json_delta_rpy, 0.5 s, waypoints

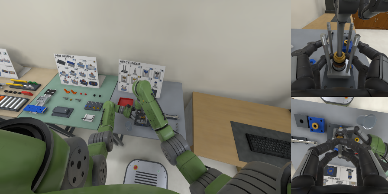R 440 78 183, 0 0 -100, -14 99 0, 0, tips 18 -5 144, 18 5 143, -18 12 145, -18 -10 145. L 459 82 101, 0 -97 -26, -100 0 0, 74, tips 18 45 147, 18 -45 147, -18 -22 147, -18 22 147. Base. Camera 106 12 834, 58 8 -81, 14 -99 0

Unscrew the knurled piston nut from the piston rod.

{"right": {"position": {"x": -0.2, "y": 0.0, "z": 0.4}, "grip": 0.18, "thumb": {"thumb_x": 0.0, "thumb_y": -13.3, "thumb_z": 3.0}, "index": {"index_x": 0.0, "index_y": 13.5, "index_z": 4.0}, "middle": {"middle_x": 0.0, "middle_y": 8.3, "middle_z": 1.1}, "ring": {"ring_x": 0.0, "ring_y": -9.9, "ring_z": 1.2}}, "left": {"position": {"x": 0.0, "y": -0.1, "z": 0.3}, "rotation": {"roll": 0.0, "pitch": 0.0, "yaw": 0.1}, "thumb": {"thumb_x": 0.0, "thumb_y": 0.1, "thumb_z": 0.0}, "index": {"index_x": 0.0, "index_y": -0.4, "index_z": 0.0}, "middle": {"middle_x": 0.0, "middle_y": 8.8, "middle_z": -2.7}, "ring": {"ring_x": 0.0, "ring_y": -7.5, "ring_z": -2.0}}}
